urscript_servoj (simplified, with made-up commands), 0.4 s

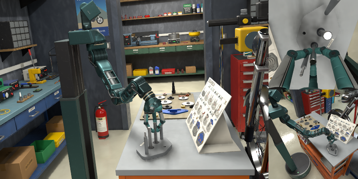R joints 53 46 77 16 -80 155, 464 -459 90, 5 -11 -99, -90 43 -9, 9, tips 0 -12 151, 12 7 151, -12 7 151. Torso joints 658. Base. Camera 605 -1796 633, -16 96 -24, 99 15 -9
servoj([0.9178, 0.7987, 1.3473, 0.2786, -1.3973, 2.7107])
rq_move(239)
set_thumb([0.000, -0.012, 0.151])
set_index([0.012, 0.007, 0.151])
set_middle([-0.012, 0.007, 0.151])
set_torso([0.658])
set_base([0.000, 0.000, 0.0000])

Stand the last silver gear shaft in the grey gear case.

servoj([0.9183, 0.8025, 1.3469, 0.2792, -1.4014, 2.7115])
rq_move(232)
set_thumb([0.000, -0.014, 0.151])
set_index([0.014, 0.008, 0.151])
set_middle([-0.014, 0.008, 0.151])
set_base([0.000, 0.000, 0.0001])
